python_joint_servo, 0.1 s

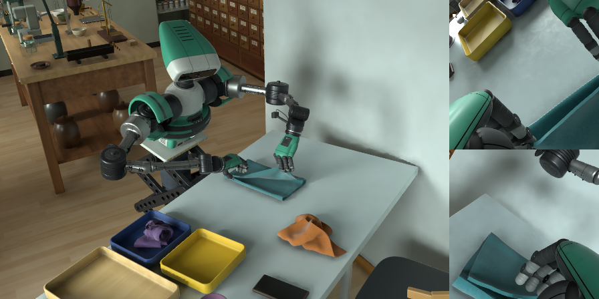R joints 79 72 -78 124 129 -40 -65, 408 -73 59, 1 43 -90, 3 90 43, 28, tips 15 25 124, 21 68 126, 4 69 125, -13 69 121, -27 71 110. L joints 103 18 -78 66 102 -79 -46, 600 -6 115, 1 16 -99, 4 99 16, 0, tips 15 -40 125, 21 -51 126, 3 -50 126, -13 -47 122, -27 -49 110. Torso joints 138. Base. Camera 1496 -1370 1075, -58 66 -47, 77 63 -6
right.servo_j([1.375, 1.255, -1.363, 2.167, 2.258, -0.698, -1.133])
right.gripper.move(0.028)
right.move_thumb(0.015, 0.025, 0.124)
right.move_index(0.021, 0.068, 0.126)
right.move_middle(0.004, 0.069, 0.125)
right.move_ring(-0.013, 0.069, 0.121)
right.move_little(-0.027, 0.071, 0.110)
left.servo_j([1.793, 0.312, -1.359, 1.147, 1.788, -1.380, -0.798])
left.gripper.move(0.000)
left.move_thumb(0.015, -0.040, 0.125)
left.move_index(0.021, -0.051, 0.126)
left.move_middle(0.003, -0.050, 0.126)
left.move_ring(-0.013, -0.047, 0.122)
left.move_little(-0.027, -0.049, 0.110)
torso.move(0.138)
base.move(0.000, 0.000, 0.000)

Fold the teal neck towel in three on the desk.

right.servo_j([1.408, 1.229, -1.393, 2.129, 2.275, -0.703, -1.146])
right.move_thumb(0.015, 0.026, 0.124)
right.move_index(0.021, 0.069, 0.126)
right.move_middle(0.004, 0.068, 0.125)
right.move_ring(-0.013, 0.070, 0.121)
left.servo_j([1.777, 0.367, -1.337, 1.199, 1.808, -1.376, -0.802])
left.move_thumb(0.018, -0.070, 0.112)
left.move_index(0.019, -0.034, 0.118)
left.move_middle(0.005, -0.042, 0.122)
left.move_little(-0.028, -0.050, 0.109)
torso.move(0.140)
